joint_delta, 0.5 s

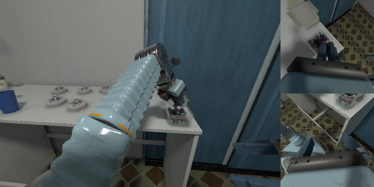R joints -15 -41 -4 111 13 77 131, 255 -214 953, 47 61 -63, 81 -58 4, 94. L joints 92 -37 102 62 40 76 150, 461 -114 1013, 43 -52 -73, -77 -64 0, 13. Torso joints 255. Camera 64 7 1197, 93 8 -36, 9 -100 0

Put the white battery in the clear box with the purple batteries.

R500500500501500500500500 L456515500604486423473487
